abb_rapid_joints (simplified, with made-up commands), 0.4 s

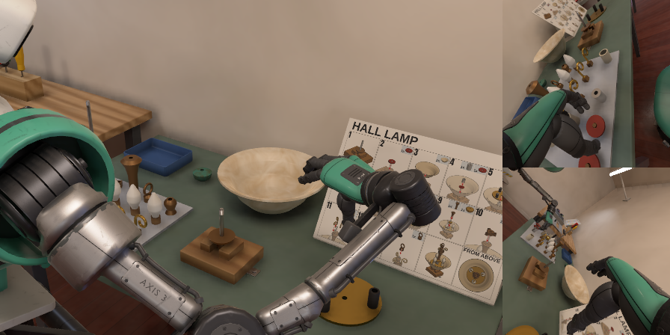R joints 29 49 10 86 113 -93 -82, 494 -338 992, 34 47 -81, 0 87 50, 96, tips 15 -12 123, 21 106 124, 4 106 125, -13 107 122, -28 104 102. L joints -30 23 33 130 65 -77 -51, 296 331 770, 0 0 -100, -74 68 0, 60, tips 15 -9 124, 24 -84 125, 6 -85 125, -10 -40 66, -21 -39 59. Torso joints 230. Base. Camera -200 -813 1504, 64 61 -47, 69 -72 1
T_ROB_R: MoveAbsJ [29.1,48.8,10.1,85.6,113.1,-93.4,-82.4], v10, fine, tool0;
T_ROB_R: g_MoveTo 96.0;
T_ROB_R: Set_thumb [15.0,-12.0,123.1];
T_ROB_R: Set_index [21.1,105.7,124.2];
T_ROB_R: Set_middle [4.0,106.2,125.3];
T_ROB_R: Set_ring [-12.5,106.7,121.6];
T_ROB_R: Set_little [-28.1,104.4,102.2];
T_ROB_L: MoveAbsJ [-29.8,22.7,32.8,129.7,65.4,-77.4,-51.0], v10, fine, tool0;
T_ROB_L: g_MoveTo 60.0;
T_ROB_L: Set_thumb [15.1,-9.3,124.3];
T_ROB_L: Set_index [23.9,-84.1,125.3];
T_ROB_L: Set_middle [5.9,-84.6,125.3];
T_ROB_L: Set_ring [-10.0,-40.0,65.7];
T_ROB_L: Set_little [-21.1,-39.5,59.1];
Set_torso [230.3];
Set_base [0.0,0.0,0.0];

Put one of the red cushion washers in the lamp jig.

T_ROB_R: Set_index [21.1,105.6,124.3];
T_ROB_R: Set_middle [3.9,106.2,125.3];
T_ROB_R: Set_ring [-12.6,106.7,121.6];
T_ROB_L: MoveAbsJ [-30.2,21.9,30.7,126.8,64.2,-74.7,-53.6], v80, fine, tool0;
T_ROB_L: Set_thumb [15.2,-9.2,124.3];
T_ROB_L: Set_index [23.8,-83.9,125.2];
T_ROB_L: Set_middle [5.9,-83.9,125.3];
T_ROB_L: Set_ring [-10.1,-40.0,65.8];
T_ROB_L: Set_little [-20.9,-39.6,59.1];
Set_base [0.1,0.0,0.0];
